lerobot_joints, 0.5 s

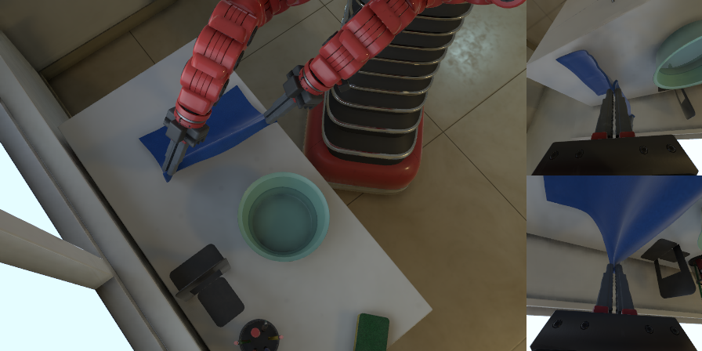R joints 23 7 29 26 50 -28 18, 566 -535 155, 52 -33 -79, 52 85 0, 4. L joints -30 7 -34 23 -47 -28 -35, 420 -338 155, 26 -55 -80, 90 43 -1, 3. Torso joints 806. Camera 882 -289 1169, -30 -4 -95, -14 99 0
{"right_j1.pos": 23.0, "right_j2.pos": 7.5, "right_j3.pos": 28.6, "right_j4.pos": 25.6, "right_j5.pos": 49.6, "right_j6.pos": -27.5, "right_j7.pos": 17.8, "right_grip.pos": 5, "left_j1.pos": -29.8, "left_j2.pos": 7.2, "left_j3.pos": -34.1, "left_j4.pos": 23.4, "left_j5.pos": -47.0, "left_j6.pos": -27.6, "left_j7.pos": -34.8, "left_grip.pos": 4, "t1.pos": 806.5}

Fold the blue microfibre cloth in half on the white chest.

{"right_j1.pos": 31.1, "right_j2.pos": 8.6, "right_j3.pos": 27.9, "right_j4.pos": 31.9, "right_j5.pos": 53.1, "right_j6.pos": -31.3, "right_j7.pos": 29.2, "right_grip.pos": 8, "left_j1.pos": -45.4, "left_j2.pos": 8.8, "left_j3.pos": -28.6, "left_j4.pos": 32.3, "left_j5.pos": -42.7, "left_j6.pos": -34.9, "left_j7.pos": -45.0, "left_grip.pos": 0, "t1.pos": 805.4}
